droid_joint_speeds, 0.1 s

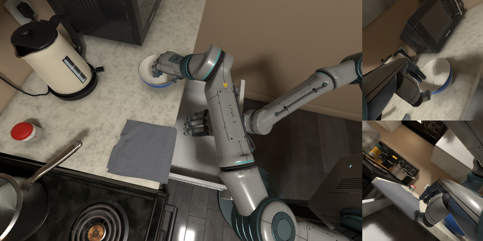R joints 111 5 65 92 -18 37 -62, 559 273 945, 46 58 -67, 42 52 74, 30, tips 15 25 122, 21 70 123, 4 70 123, -12 71 119, -28 73 108. L joints 113 34 78 67 -90 -73 67, 752 215 1019, 23 9 -97, -96 -15 -24, 30, tips 15 -25 122, 21 -70 123, 4 -70 123, -12 -70 120, -27 -72 108. Torso joints 673. Camera 461 439 1480, 27 -29 -92, -66 -75 5

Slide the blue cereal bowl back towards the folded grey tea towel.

[0.02, 0.00, 0.00, 0.00, 0.03, -0.01, 0.00, 0.67, 0.000, 0.000, 0.000, 0.000, 0.000, 0.000, 0.000, 0.000, 0.000, 0.000, 0.000, 0.000, 0.000, 0.000, 0.000, -0.03, -0.58, -0.11, -0.42, 0.00, -0.38, 0.89, 0.67, 0.000, 0.000, 0.000, 0.000, 0.000, 0.000, 0.000, 0.000, 0.000, 0.000, 0.000, 0.000, 0.000, 0.000, 0.000, -0.009]
